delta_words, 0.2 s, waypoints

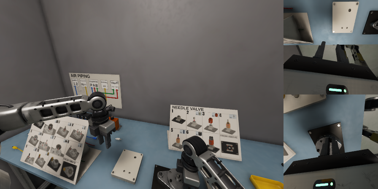R 186 494 257, 0 100 0, -30 0 -95, 8. L -168 351 334, 0 100 0, 87 0 -49, 35. Base. Camera 563, 0 33 94, 100 0 0

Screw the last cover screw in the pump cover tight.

R left 1 up 1 near 1 open 14 L right 0 close 1 B500500500
